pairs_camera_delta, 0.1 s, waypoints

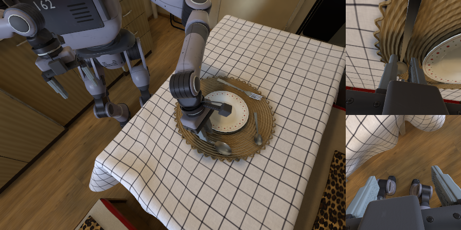R -318 -94 528, 19 66 72, -89 43 -16, 94. L 110 61 515, 39 63 67, 59 -73 35, 22. Camera 538, -8 -48 -87

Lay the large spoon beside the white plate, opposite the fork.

R: position x=+0 y=+0 z=+0 rotation rx=-0.5 ry=+0.2 rz=-0.3 grip=+1 | L: position x=-13 y=-41 z=-24 rotation rx=-0.2 ry=+0.5 rz=-0.3 grip=+40
